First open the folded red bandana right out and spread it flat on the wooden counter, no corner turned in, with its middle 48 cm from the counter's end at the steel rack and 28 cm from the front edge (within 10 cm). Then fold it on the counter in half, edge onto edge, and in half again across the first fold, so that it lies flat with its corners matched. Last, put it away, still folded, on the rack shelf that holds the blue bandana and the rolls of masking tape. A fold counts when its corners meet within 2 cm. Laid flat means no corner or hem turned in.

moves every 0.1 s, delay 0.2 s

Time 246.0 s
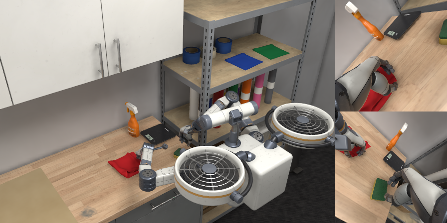C534 R525821658500600500435500576027t515526624i524568625m506568625r490541566l479539560e587769689 L468849646499600500532500405032t515476624i523431625m506429625r490459563l478461557e476795555

L492477498500496500500
L492485498500494500500
L495493499m500498500
hold
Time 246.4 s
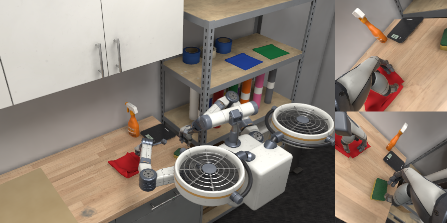C534 R525821658500600500435500576027t515526624i524568625m506568625r490541566l479539560e587769689 L466840645500600500535500406042t515481625i523425626m506425626r490459565l479461559e477793554

hold
L492500500500497500500t500501500i500499500
L483499501500493500500t500509500i500492500m500492500
L474498501500488500500
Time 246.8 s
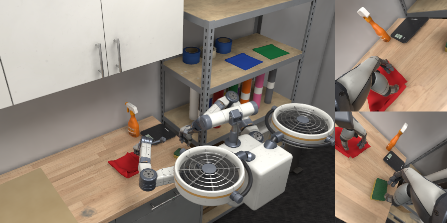C534 R525821658500600500435500576027t515526624i524568625m506568625r490541566l479539560e587769689 L465839645500600500537500407044t515482625i523424626m506423626r490459566l479461559e477793554

L468499501500485500500
L466503501499485500500
L470508501499487500500
L476515501500490501500
